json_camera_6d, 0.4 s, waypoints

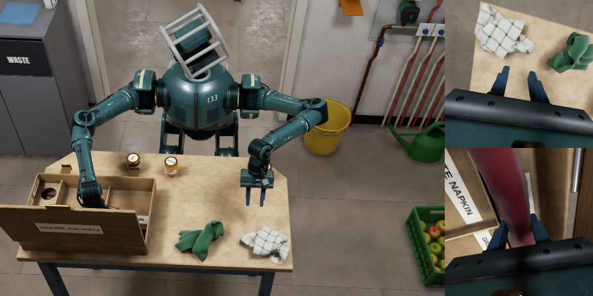R -431 298 1768, -3 75 66, -2 66 -75, 42. L 112 188 1756, -5 87 48, -100 -5 0, 36. Base. Camera 1586, 3 -66 -75
{"right": {"position": [-0.431, 0.298, 1.768], "rotation": [0.999, 0.039, 0.008, -0.020, 0.656, -0.754], "gripper": 0.042}, "left": {"position": [0.112, 0.188, 1.756], "rotation": [-0.020, 0.482, -0.876, -0.999, -0.051, -0.005], "gripper": 0.036}, "base": [0.000, 0.000, 0.000]}

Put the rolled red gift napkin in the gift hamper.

{"right": {"position": [-0.432, 0.309, 1.769], "rotation": [0.999, 0.037, 0.005, -0.018, 0.605, -0.796], "gripper": 0.036}, "left": {"position": [0.111, 0.187, 1.756], "rotation": [-0.021, 0.488, -0.873, -0.999, -0.049, -0.004], "gripper": 0.036}, "base": [0.000, 0.000, 0.000]}
